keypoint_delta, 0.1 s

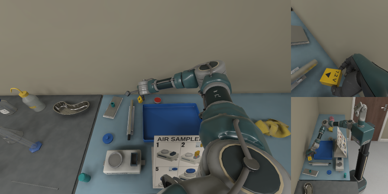R -25 648 560, 11 99 6, -28 -3 96, 27, tips 15 17 124, 14 75 125, 7 44 71, -10 40 63, -21 40 57. Base. Camera 1534, 0 76 65, 100 0 0

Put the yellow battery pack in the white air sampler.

R519499504457502506470502478t500503500i500496500m500500500r500500500l500500500 B500500500
